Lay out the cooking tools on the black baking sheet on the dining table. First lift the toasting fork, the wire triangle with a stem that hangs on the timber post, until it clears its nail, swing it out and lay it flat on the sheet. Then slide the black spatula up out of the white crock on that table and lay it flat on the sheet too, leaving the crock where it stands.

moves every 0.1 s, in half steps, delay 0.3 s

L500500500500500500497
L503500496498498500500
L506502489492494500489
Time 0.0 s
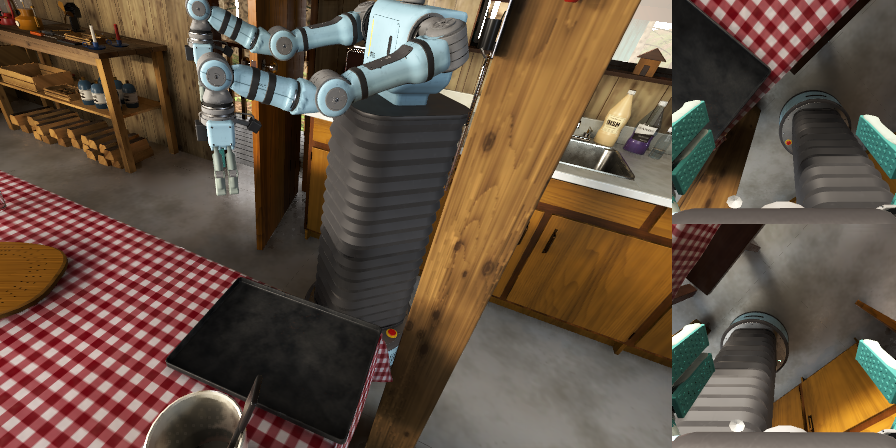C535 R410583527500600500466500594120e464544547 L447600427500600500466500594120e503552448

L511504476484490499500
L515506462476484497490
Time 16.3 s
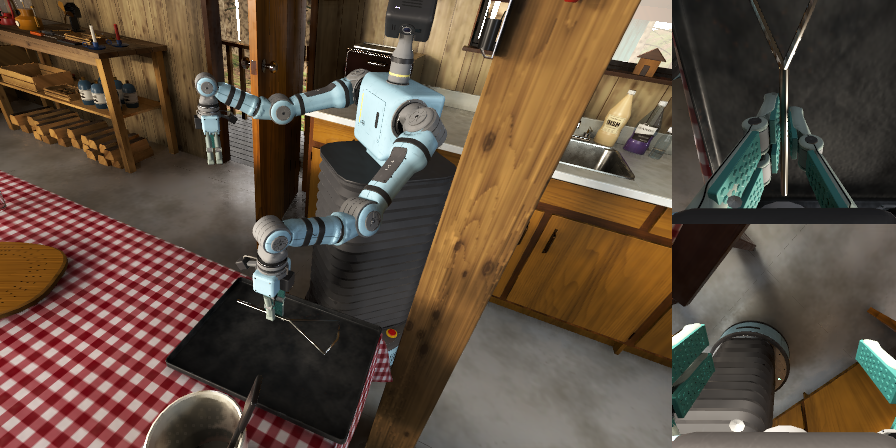C535 R410633527500600500466500594120e464594547 L479666390500600501464501407006e527616425

L500504500
L500508500
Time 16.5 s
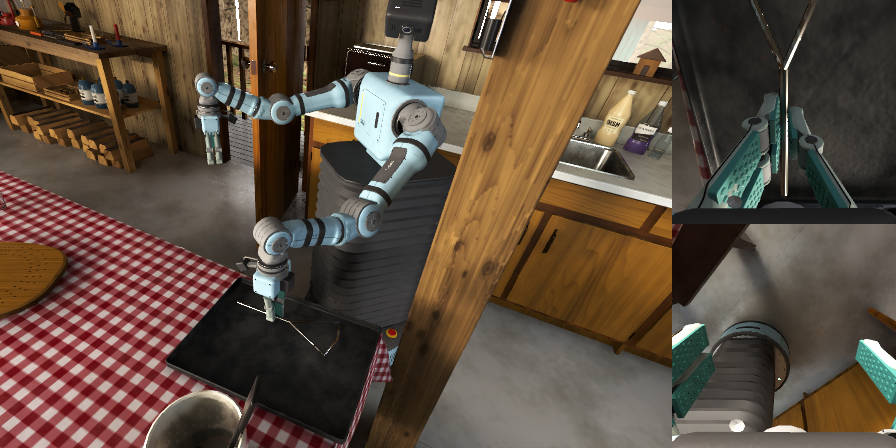C535 R410633527500600500466500594120e464594547 L479666390500600500464500407006e527616425

L500510500
L500510500
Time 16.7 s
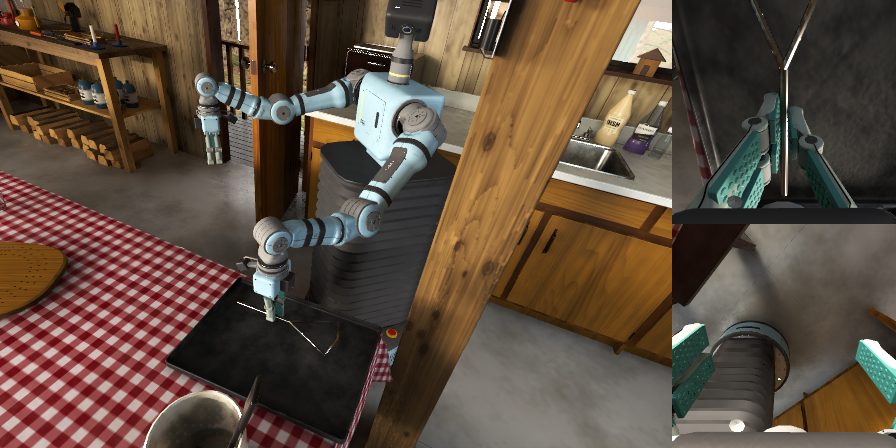C535 R410633527500600500466500594120e464594547 L479666390500600500464500407006e527616425

L500510500
L502510502
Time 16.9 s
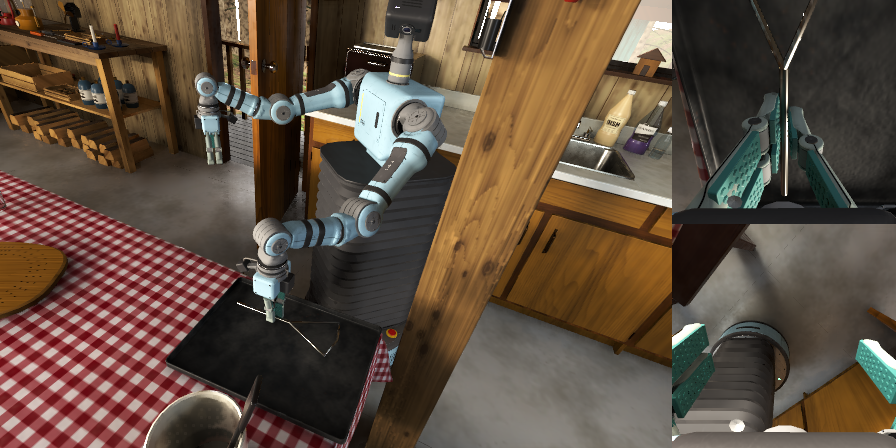C535 R410633527500600500466500594120e464594547 L479667390500600500464500407006e527616425

L500510502
L500500500
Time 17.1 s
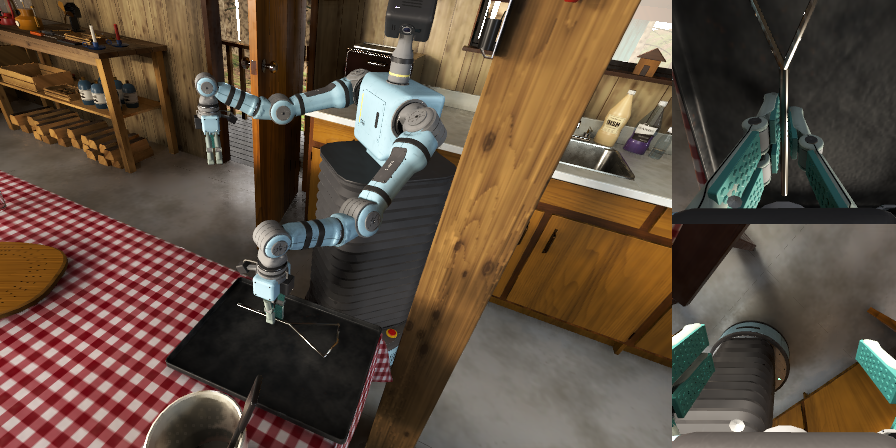C535 R410633527500600500466500594120e464594547 L479668390500600500464500407006e527616425

hold
hold
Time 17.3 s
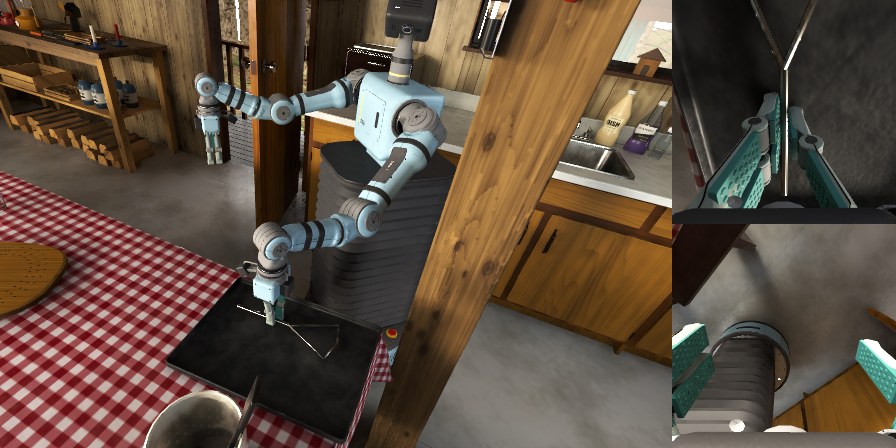C535 R410633527500600500466500594120e464594547 L479669390500600500464500407006e527617425

hold
hold
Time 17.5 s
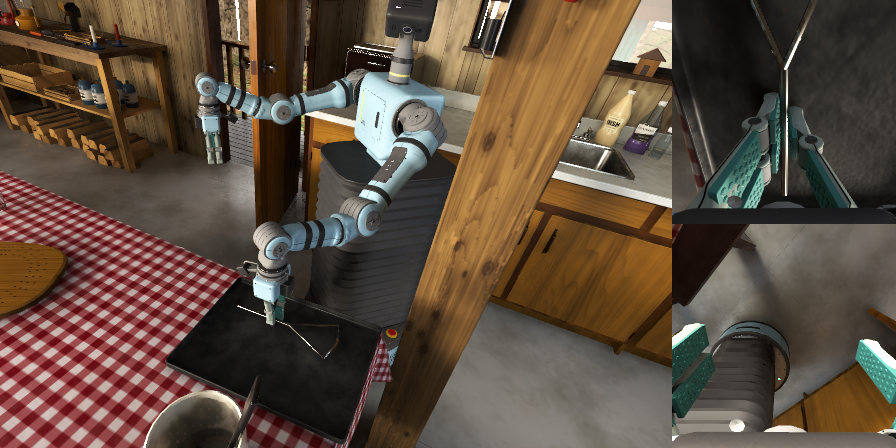C535 R411633527500600500466500594120e464594547 L479669390500600500464500407006e527617425

hold
L500500500500500500515
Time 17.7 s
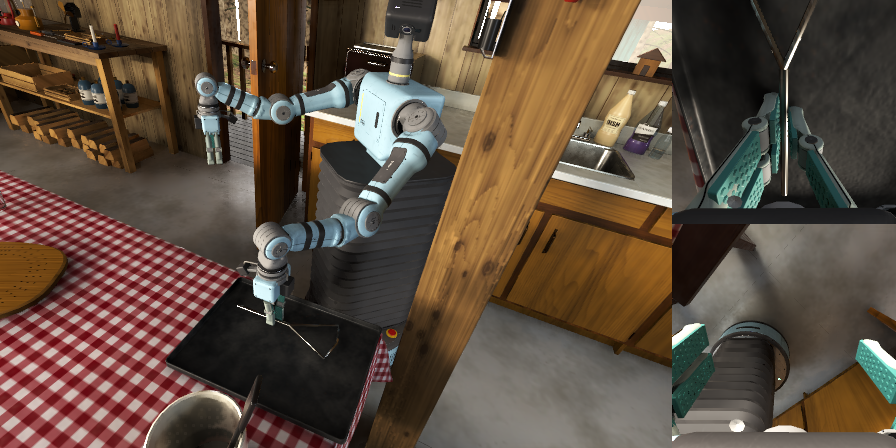C535 R410633527500600500466500594120e464594547 L479669390500600500464500407006e527617425

hold
hold
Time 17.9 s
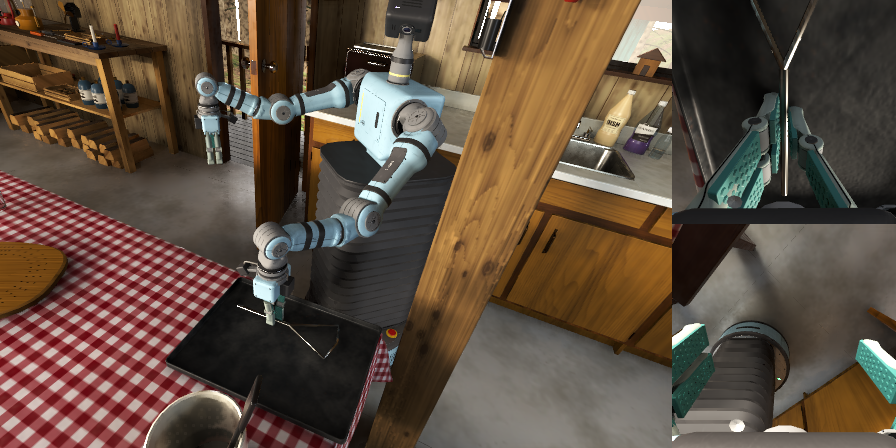C535 R411633527500600500466500594120e464594547 L479669390500600500464500407006e527617425

hold
L500502500
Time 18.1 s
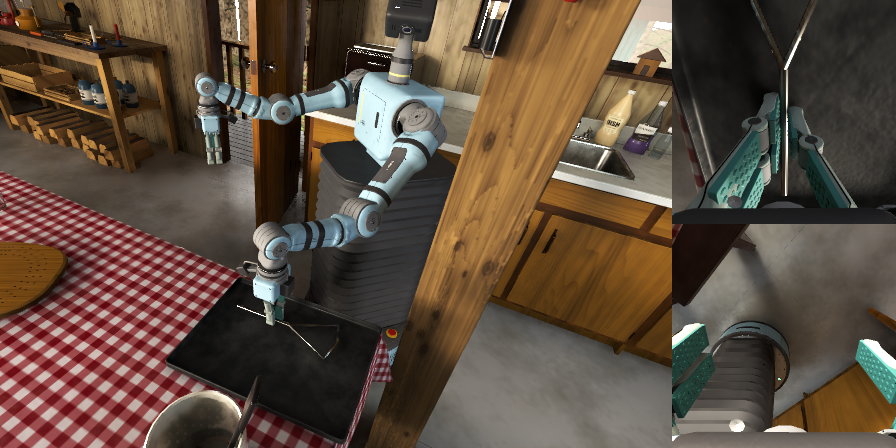C535 R411633527500600500466500594120e464594547 L479669390500600500464500407015e527617425

hold
hold
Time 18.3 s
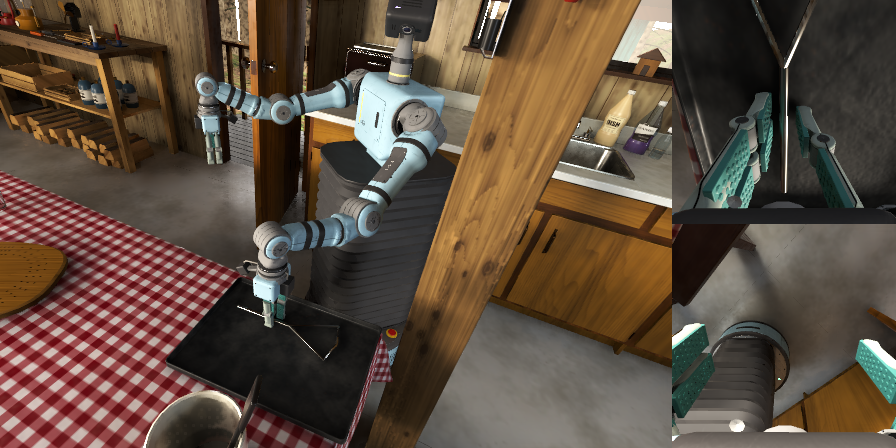C535 R411633527500600500466500594120e464594547 L479669390500600500464500407021e527617425

L500488500
L502474498500500500505
L510462488496504497500
L519456475491508492500
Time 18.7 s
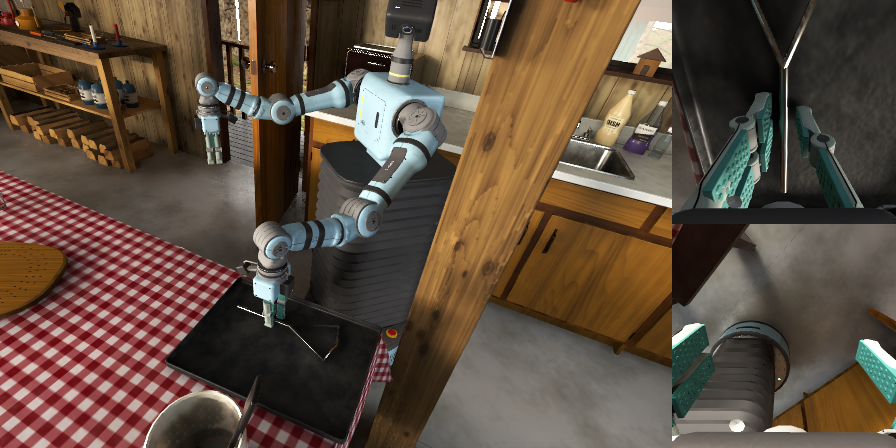C535 R411633527500600500466500594120e464594547 L479669390500600500464500407021e527617425

L531464457482512486500
L538478442477514483503
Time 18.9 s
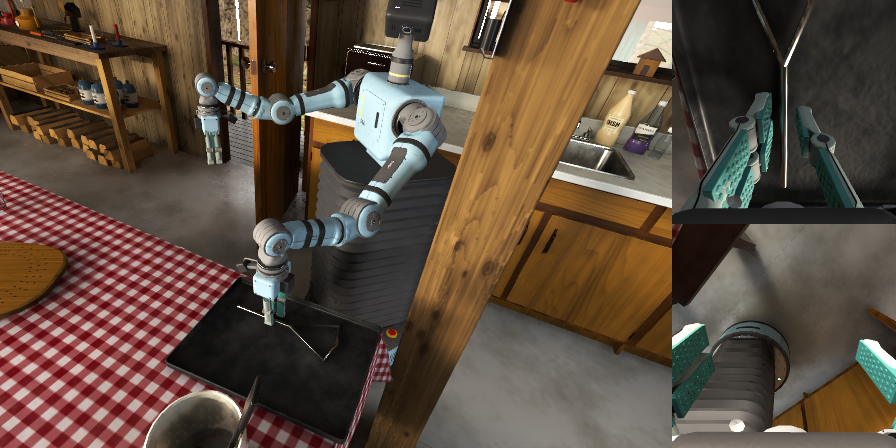C535 R410633527500600500466500594120e464594547 L479666390500600500464500407023e528616425

L538480432473518483500
L534478431470518484503
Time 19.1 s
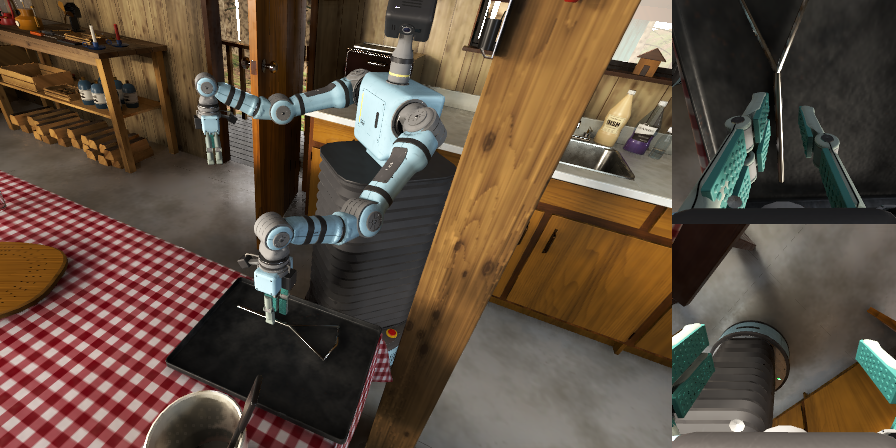C535 R410633527500600500466500594120e464594547 L481661387502600497462498408026e528615424

L528476428468520486500
L524474427468520486500
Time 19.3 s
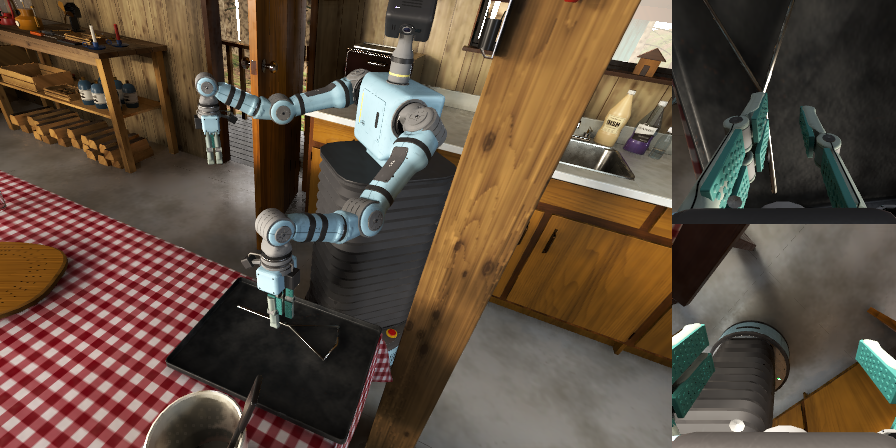C535 R410633527500600500466500594120e464594547 L485659381507599488456492410030e528614423

L519468430468520486503
L515464434468520488505
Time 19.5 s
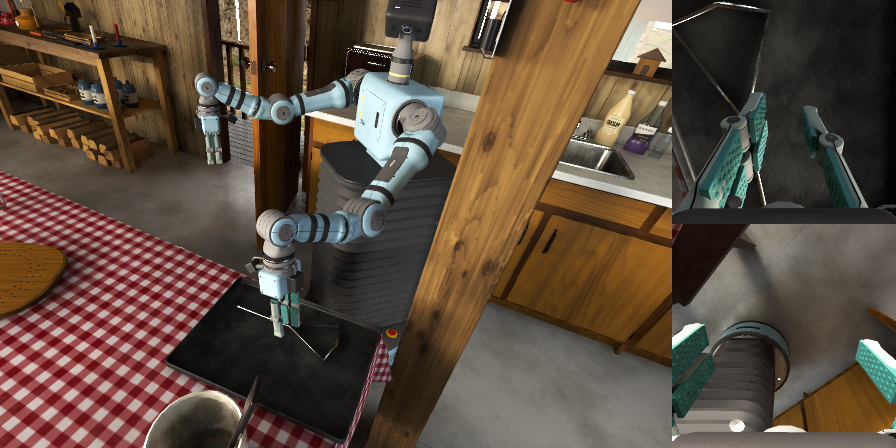C535 R410633527500600500466500594120e464594547 L489657374512597478450486415033e529614422

L509462434467520490500
L506460436467520490500
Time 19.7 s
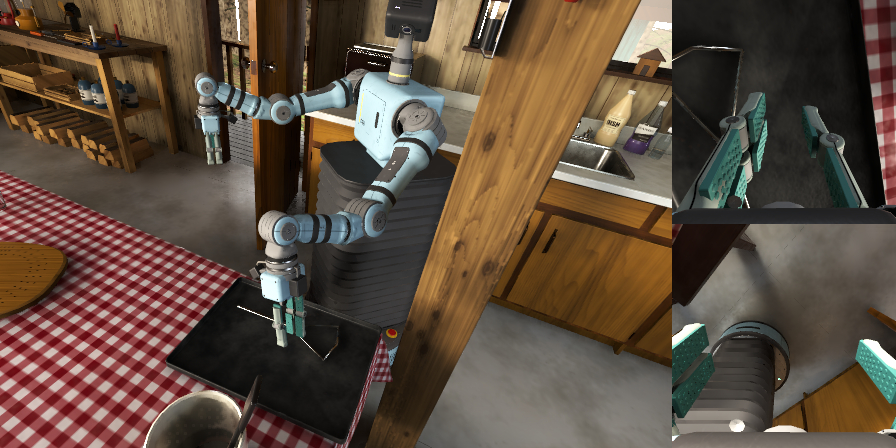C535 R410633527500600500466500594120e464594547 L492653364515592463441478422035e530613420

L503458440468520488500
L501454441468520488503
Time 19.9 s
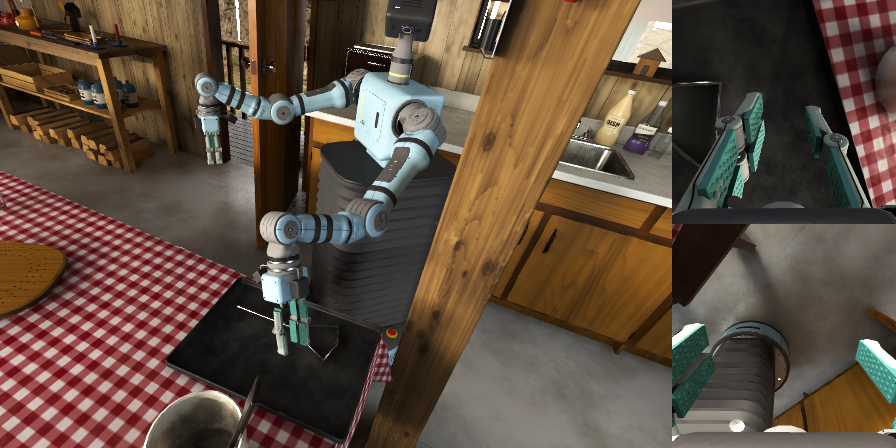C535 R410633527500600500466500594120e464594547 L493650359516588455436474428038e530613420

L496450444468520488500
L494450448468520488500
